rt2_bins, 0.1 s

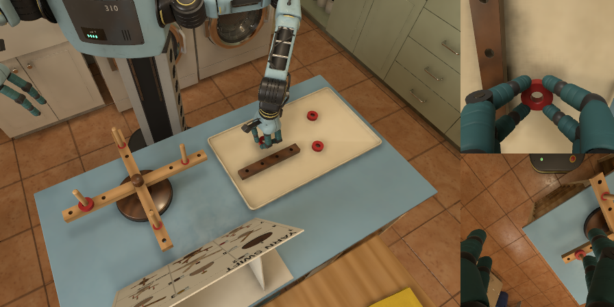R 411 -157 1106, 0 0 -100, 0 100 0, 112, tips 19 -66 131, 19 66 131, -19 66 131, -19 -66 131. L 290 479 849, 0 0 -100, -81 -58 0, 11, tips 19 13 130, 19 -14 131, -19 -16 130, -19 14 130. Base. Camera 903 401 1689, -55 -3 -83, -6 100 1

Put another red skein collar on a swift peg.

0 128 128 128 128 128 128 0 128 128 128 128 128 128 128 128 128 128 128 128 128 128 128 128 128 128 255 128 128 128 128 128 128 128 128 128 128 128 128 128 128 128
